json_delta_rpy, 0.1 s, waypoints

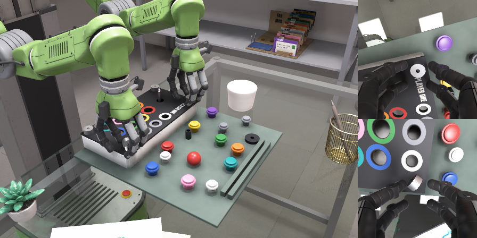R 457 -156 73, 0 0 -100, 100 9 0, 31, tips 19 -23 146, 18 24 147, -18 23 146, -18 -23 146. L 461 113 73, 0 0 -100, 96 -29 0, 31, tips 18 24 146, 18 -24 147, -18 -23 147, -18 23 147. Base. Camera 912 -600 551, -47 69 -55, 84 55 -2

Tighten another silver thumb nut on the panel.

{"right": {"position": {"x": 6.7, "y": 4.4, "z": -2.0}, "rotation": {"roll": 0.1, "pitch": 0.1, "yaw": 54.9}, "thumb": {"thumb_x": 0.0, "thumb_y": 0.2, "thumb_z": 0.0}, "index": {"index_x": 0.0, "index_y": -0.1, "index_z": 0.0}, "middle": {"middle_x": 0.0, "middle_y": 0.1, "middle_z": 0.0}, "ring": {"ring_x": 0.0, "ring_y": 0.7, "ring_z": -0.4}}, "left": {"position": {"x": 9.5, "y": 3.8, "z": -2.0}, "rotation": {"roll": 0.0, "pitch": 0.0, "yaw": 54.5}, "thumb": {"thumb_x": 0.5, "thumb_y": -0.7, "thumb_z": 0.1}, "index": {"index_x": 0.0, "index_y": -0.4, "index_z": -0.3}, "middle": {"middle_x": 0.0, "middle_y": 1.0, "middle_z": -0.5}, "ring": {"ring_x": 0.0, "ring_y": 0.3, "ring_z": 0.1}}, "base": {"forward": 0.1, "left": -0.5, "turn_left": 0.0}}
